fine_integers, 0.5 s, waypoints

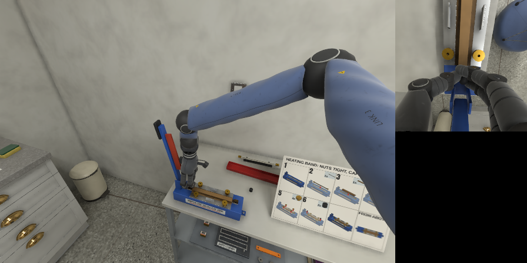R 693 137 109, 0 0 -100, -98 19 0, 0, tips 0 -11 175, 15 -2 172, -15 18 179. Camera 147 12 767, 83 14 -54, 16 -99 0
69263,13717,10854,-19962,24207,-41,0,0,-1089,17466,1517,-217,17218,-1517,1783,17860

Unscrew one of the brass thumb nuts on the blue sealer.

76407,11109,13612,-16509,26783,-68,0,0,-714,17359,1517,425,17558,-1517,592,17485
